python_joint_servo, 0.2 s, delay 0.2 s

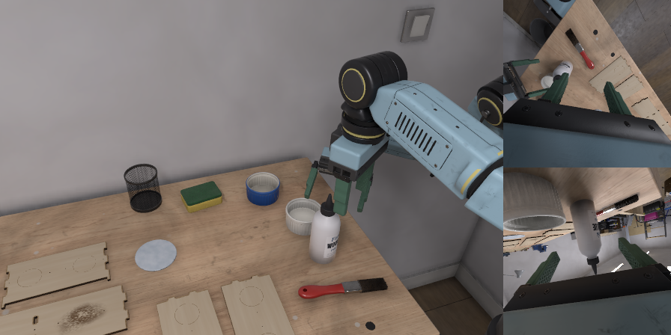R joints -24 30 34 125 96 -71 -55, 334 -321 107, 60 71 -38, -76 65 0, 110. L joints 102 -15 -80 60 -83 102 -159, 407 -151 273, 0 0 -100, 84 55 0, 67. Torso joints 331. Camera 731 309 727, -25 -77 -59, -95 31 0
right.servo_j([-0.426, 0.525, 0.597, 2.183, 1.678, -1.238, -0.958])
right.gripper.move(0.110)
left.servo_j([1.782, -0.269, -1.393, 1.052, -1.451, 1.778, -2.782])
left.gripper.move(0.067)
torso.move(0.331)

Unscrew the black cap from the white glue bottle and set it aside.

right.servo_j([-0.395, 0.515, 0.527, 2.176, 1.625, -1.206, -0.950])
right.gripper.move(0.104)
left.servo_j([1.782, -0.268, -1.393, 1.051, -1.451, 1.778, -2.779])
left.gripper.move(0.066)
